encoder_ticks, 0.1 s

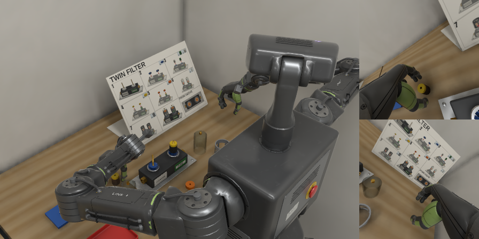R joints 109 91 -121 117 -119 47 -141, 426 -411 953, 0 1 -100, 100 -2 0, 42, tips 15 18 125, 23 75 125, 6 75 125, -10 40 66, -21 39 60. L joints 76 24 -99 92 37 -73 92, 547 71 865, 1 0 -100, -99 -16 -1, 53, tips 15 -13 124, 24 -81 125, 6 -81 125, -10 -40 66, -21 -39 59. Torso joints 456. Base. Camera -261 610 1862, 53 -57 -62, -73 -69 1
3284,3084,667,3384,695,2585,446,42,15,18,125,23,75,125,6,75,125,-10,40,66,-21,39,60,2908,2325,919,3100,2468,1222,3090,53,15,-13,124,24,-81,125,6,-81,125,-10,-40,66,-21,-39,59,456,0,0,2048

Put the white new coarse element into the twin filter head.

3285,3084,668,3386,696,2587,446,43,15,18,125,23,76,125,6,75,125,-10,40,66,-21,39,60,2934,2371,926,3135,2492,1222,3067,54,15,-13,124,24,-82,125,6,-82,125,-10,-41,66,-21,-39,59,455,0,0,2048
